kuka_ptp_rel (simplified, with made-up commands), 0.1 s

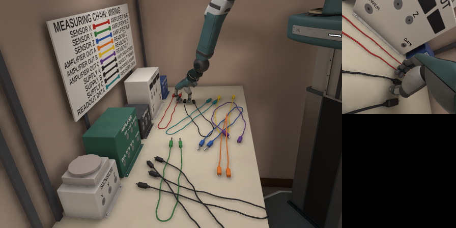R joints 62 84 75 -18 -16, 352 -542 21, -13 -11 -99, 65 -76 0, 33, tips 15 23 124, 24 71 125, 7 71 125. Torso joints 848. Base. Camera 843 630 567, -30 -85 -44, -92 37 -9

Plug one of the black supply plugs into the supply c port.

PTP_REL {A1 0.11, A2 -1.40, A3 1.40, A4 0.00, A5 -0.09}
